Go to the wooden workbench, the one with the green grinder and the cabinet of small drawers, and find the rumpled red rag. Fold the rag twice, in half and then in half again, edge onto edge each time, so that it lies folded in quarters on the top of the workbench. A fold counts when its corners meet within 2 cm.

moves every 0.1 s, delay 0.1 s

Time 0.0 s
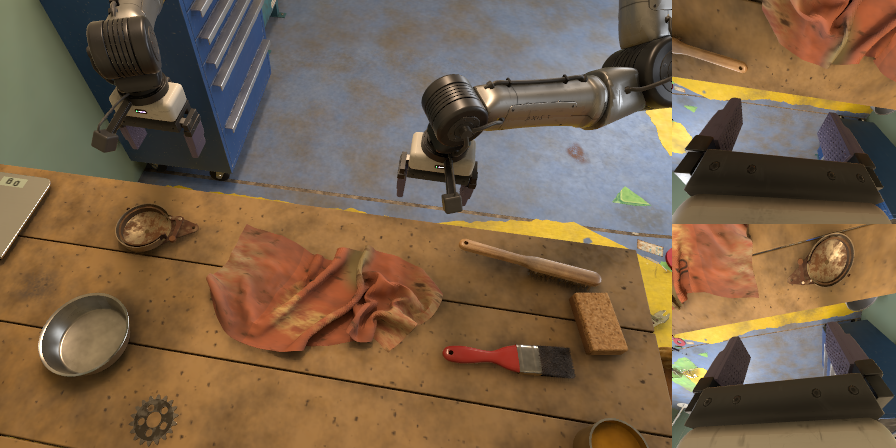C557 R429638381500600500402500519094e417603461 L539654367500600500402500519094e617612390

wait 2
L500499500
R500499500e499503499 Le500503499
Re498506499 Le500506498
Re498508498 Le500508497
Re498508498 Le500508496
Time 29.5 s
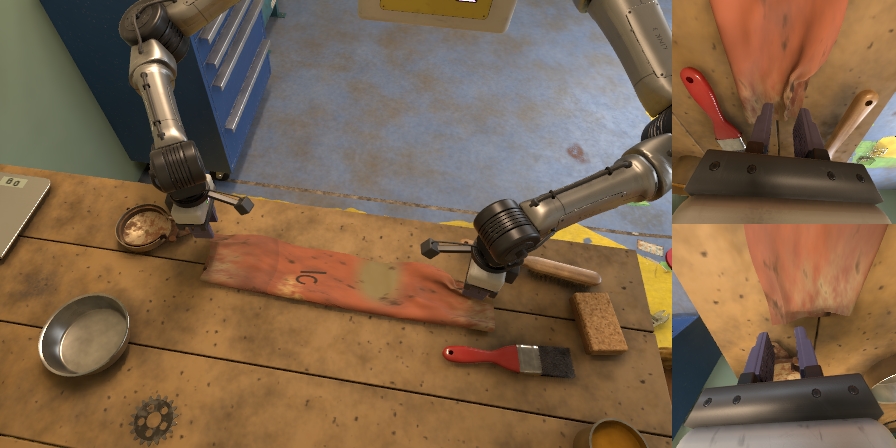C557 R433688372500600500495500400028e410632450 L561688339500600500536500593028e634625372

L500500500
R501501499 L501501500
R507508496 L501508500
R513515492 L501515500
R517520489 L502520500
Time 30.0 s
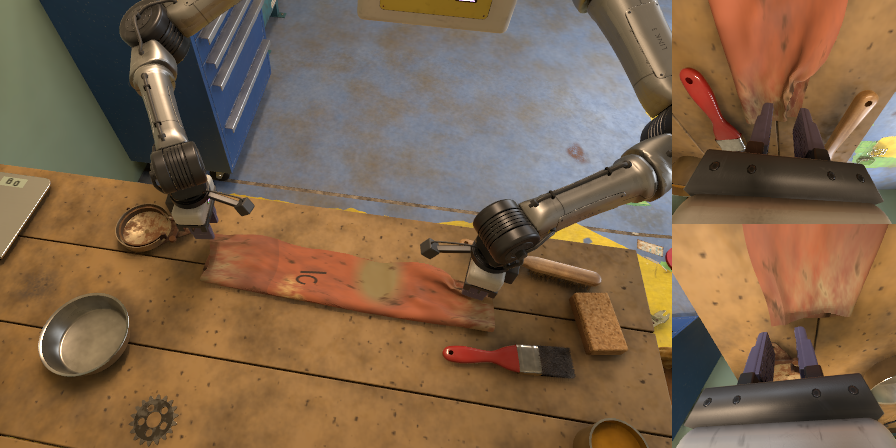C557 R435690371500600500495500400028e411634448 L561690339500600500536500593028e633626373

R517522489 L502521499
R511522493 L501521499500500499500
R505520497 L501520500501500500508
R501512499 L502512500500500500500
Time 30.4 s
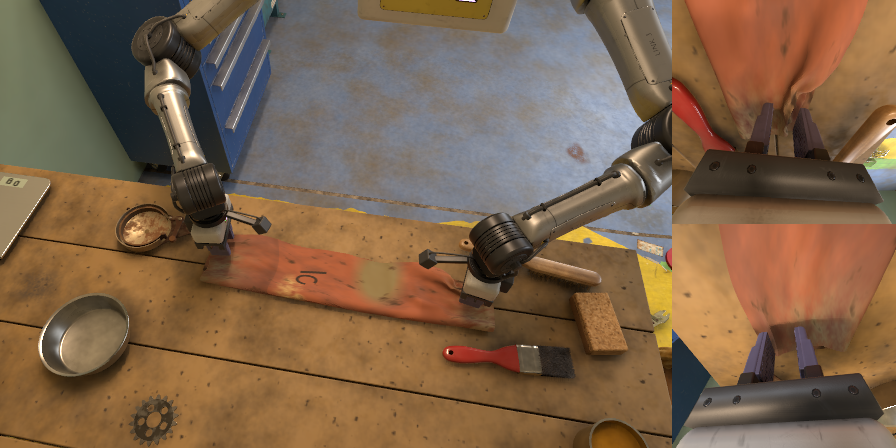C557 R440699367500600500495500400028e416639444 L562698339500600500536499593028e632631374

L504505500500500500515
L506503500
L507503500500500500522
L507503500
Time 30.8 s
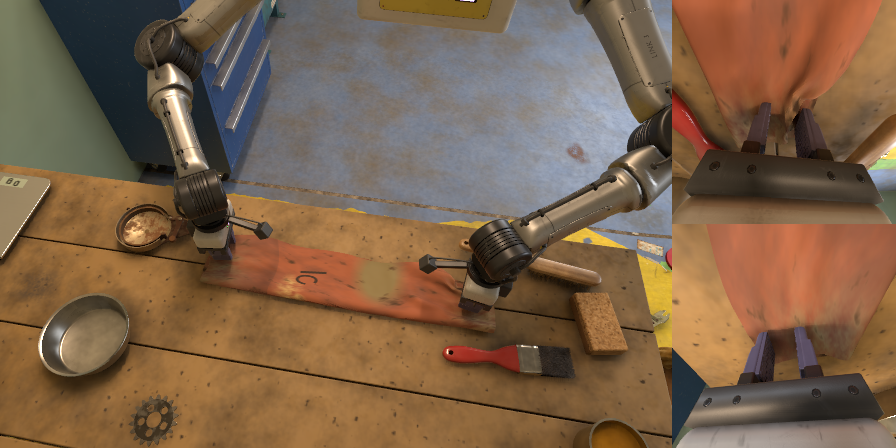C557 R440700367500600500495500400028e416639444 L562700338500600501536499593042e633631374

L507503500
L506503501500500499500
hold
hold
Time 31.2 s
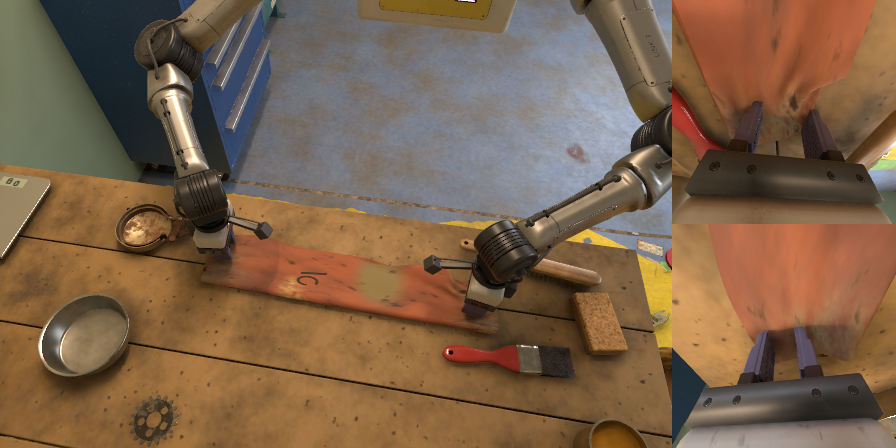C557 R440700367500600500495500400028e416639444 L564700338500600500536500593050e634631374

R501496502 L503495501
R500487501 L502487501
R500476500 L500476500
R499470499 L498471499e504483495
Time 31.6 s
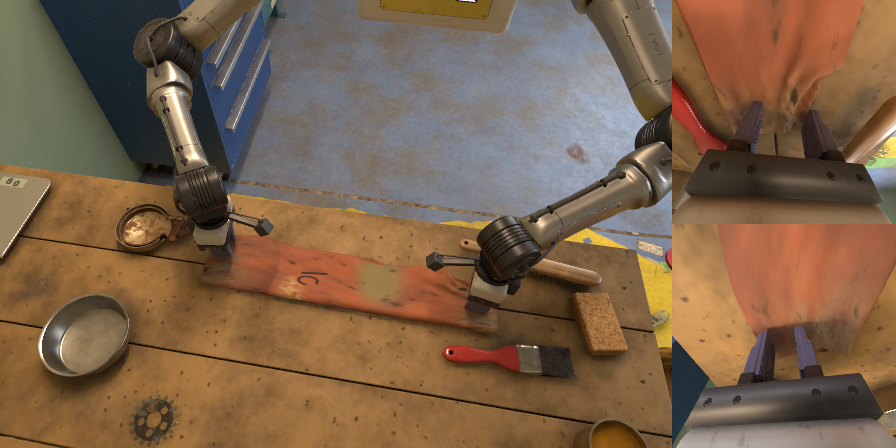C557 R441695367500600500495500400028e415637444 L565695339500600501536499593050e635628374

R499473499 L498473498
R500481500 L500481499
R501491501 L500491501
R500497501 L500497501
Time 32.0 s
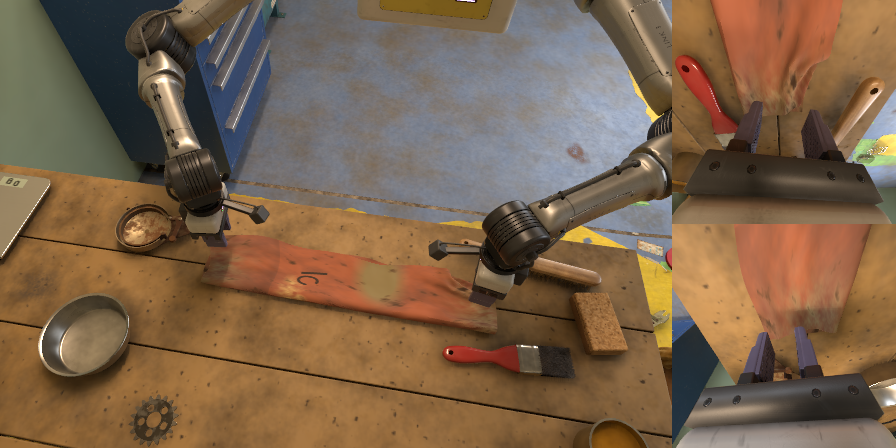C557 R441686367500600500495500400028e413634444 L564686338500600500536500593050e636624373

hold
hold
R510499498500504500500 L508496502500497500500
R523499495500509500500e507503489 L518491504500494500500
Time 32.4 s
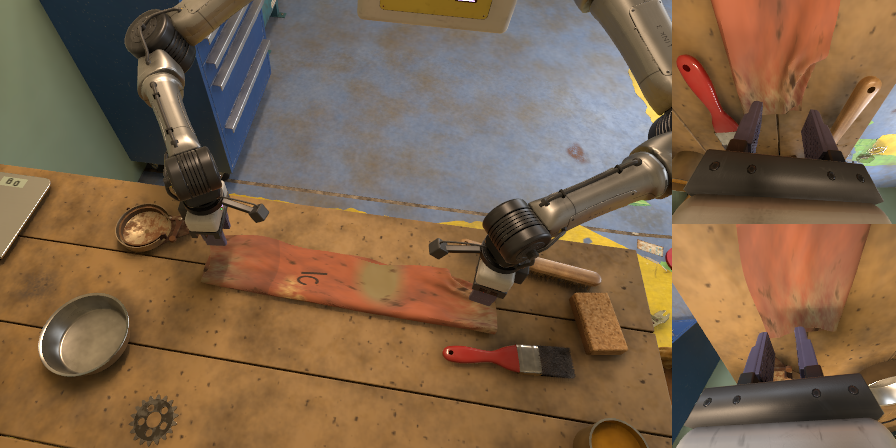C557 R443686367500600500491500400028e413635444 L566685339500600501534499594050e637623373

R541498492500515500500 L533484507500490500500
R554497489500519500500 L544479510500486500500
R562496487500523500500 L552475513500484500500
R565496487500524500500 L554474514501483500500
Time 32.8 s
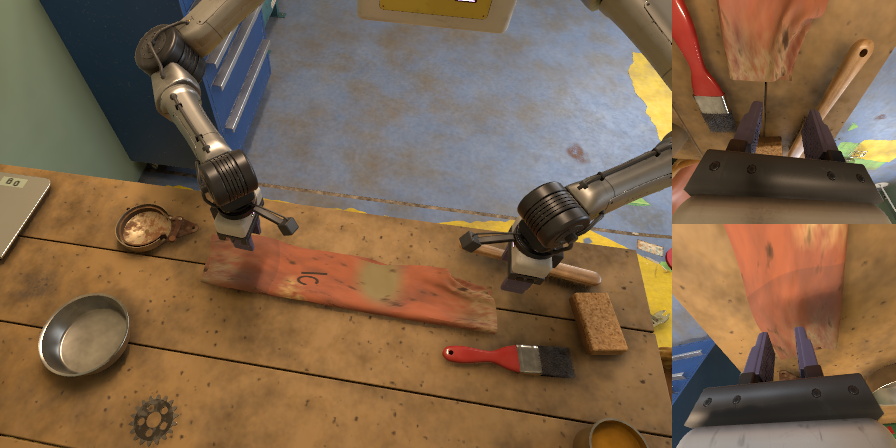C557 R462685363500600500467500406028e422639434 L582677342500600500517500599050e654619379

R565496487500525500500 L553474514501483500500
R565497487500525500500 L551475513500484500500
R565498487500525500500 L547477512500485499500
R566499487500525500503 L542479511501486499500
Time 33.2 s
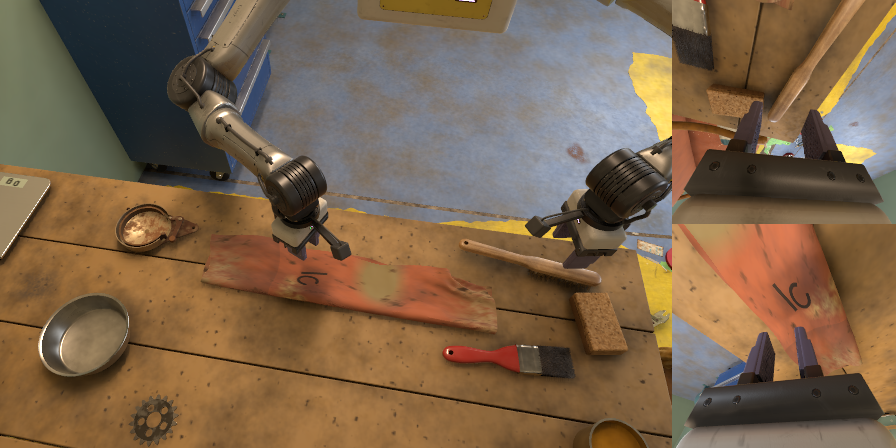C557 R493683356500600500432499426028e439647420 L605666348500600500491500600050e671612392

R565501486500525500500 L537482509501488500500e525485525
R565502486500525501505 L532484508500490500500e522484523
R565504487500525501500 L527487507500492500500
R565505487500525501500 L522489506500493500500
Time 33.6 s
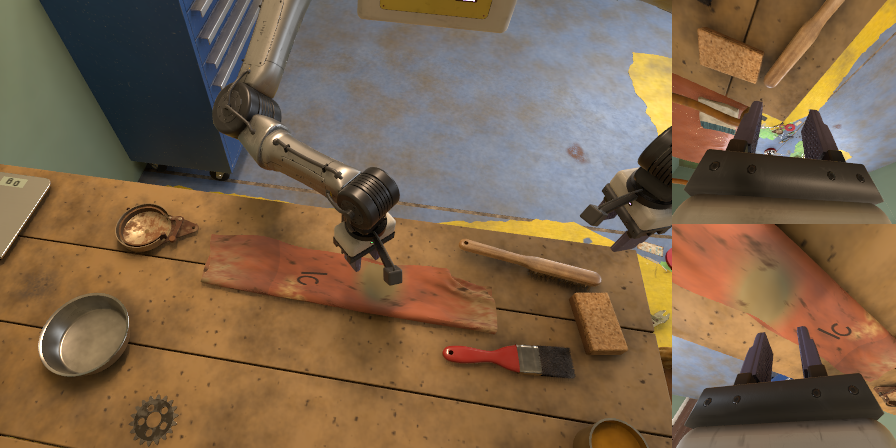C557 R517684351499600500412499452033e462651409 L617660351500600500478500598050e681606401

R564506487500524502500 L517492504500495500500
R564508487499524502505 L513494503500496500500
R565509487499525502500e565491488 L510495502500497500500
R564509487499525502503e567485490 L509495502500497500500
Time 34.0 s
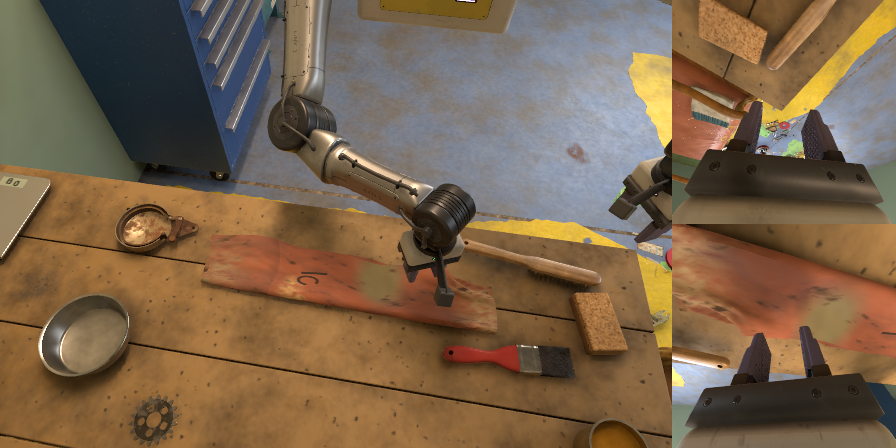C557 R544688345496600502401496486038e489650403 L623657353500600500472500596050e684604406

R561507487498523502500e567480494 L508496502500497500500
R555507488498520502500 L508496502500497500500
R540505492499515501500 L506497502
R525504495499510501500 L504498501500499500500
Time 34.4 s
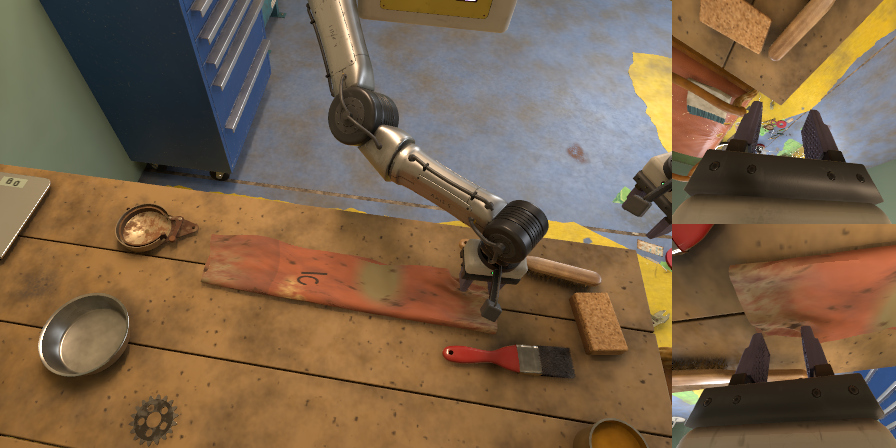C557 R568691340493600502402493516041e516640401 L627655353500600500468500595050e686603409

R510502496
hold
hold
hold
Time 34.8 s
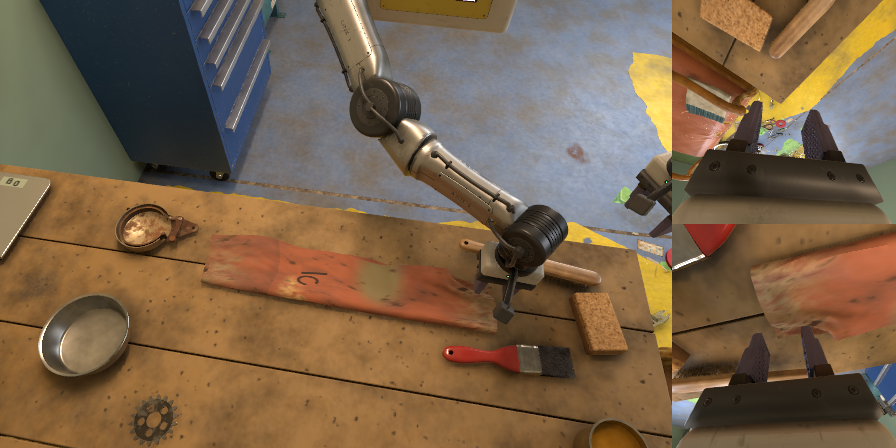C557 R569691340493600501402493519041e520638401 L627655353500600500468500595050e686603409

R501510500e499497499
R501520500e500492496
R500524500e501486494
R498520500500501499500e499485493
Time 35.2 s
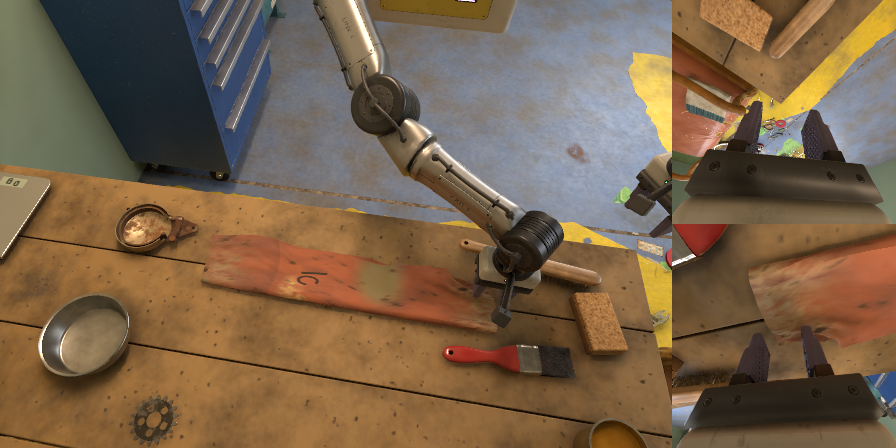C557 R570698340493600501402493519041e521635400 L627655353500600500468500595050e686603409

R497511499e498490495
Re498496497
R498503500500500501460
hold
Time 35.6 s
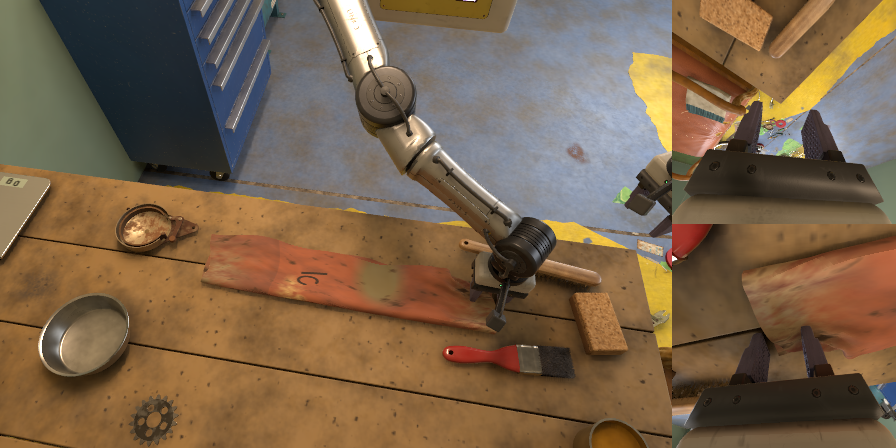C557 R569700340494600501402494519041e520632398 L627655354500600500468500595050e686603409

hold
hold
hold
R497503500
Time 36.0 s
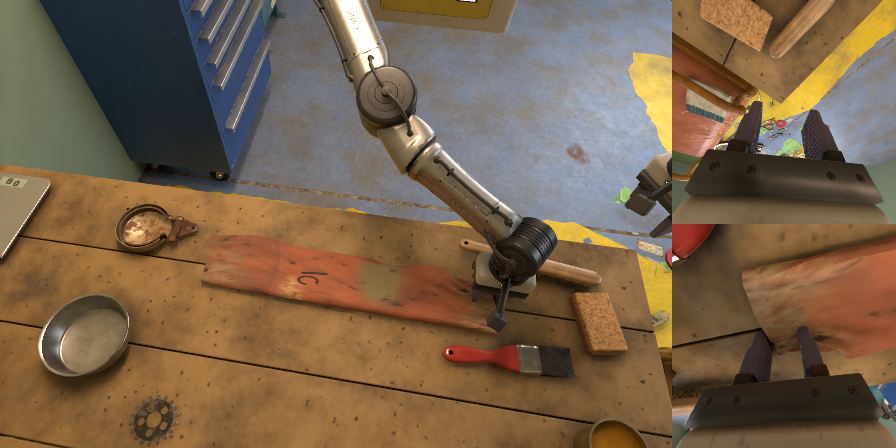C557 R570700340494600501402494519026e520632398 L627655353500600500468500595050e686603409

hold
R498503501500500500500
hold
hold
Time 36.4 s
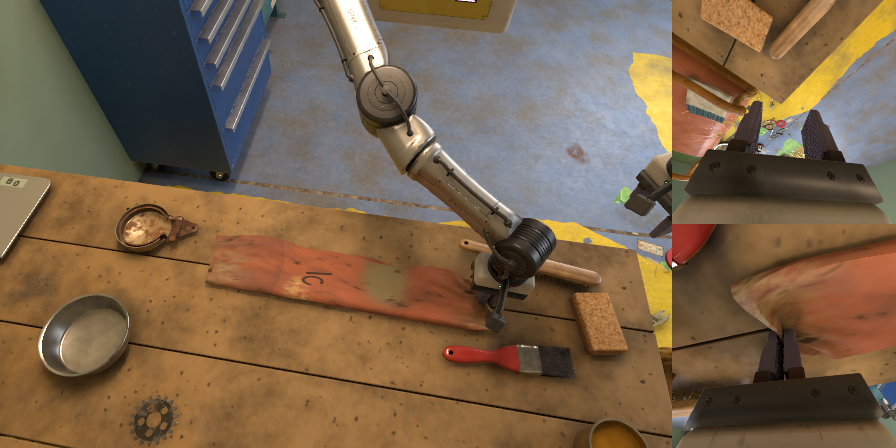C557 R569700339493600501402493520004e520632398 L627655353500600500468500595050e686603409

hold
hold
R499497502
R495488503
R490479503
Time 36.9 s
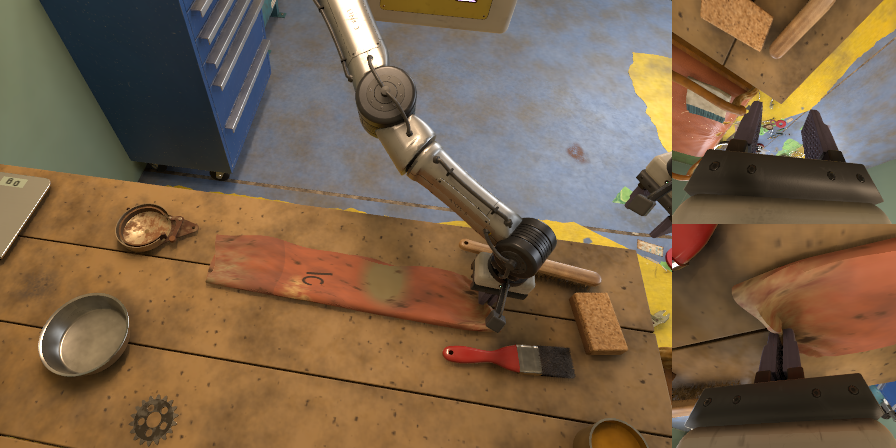C557 R568698340493600501402493519003e517632397 L627655353500600500468500595050e686603409

R487472502
R489474501
R493481502 L500500500
R497491502
